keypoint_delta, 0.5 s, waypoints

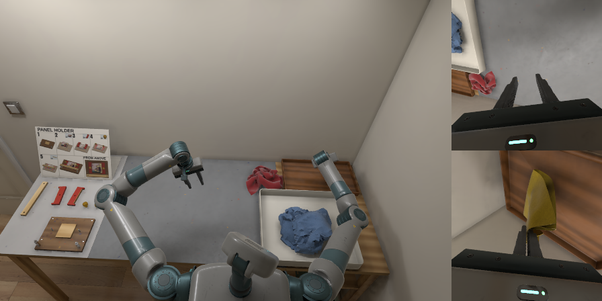R 612 1230 1160, 44 69 58, -85 52 3, 5. L -126 1091 879, 18 97 16, -96 21 -20, 50. Base. Camera 1349, 1 70 71, 100 -2 0

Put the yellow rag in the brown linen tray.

R394569514555436494575444493 L499500500 B500500500
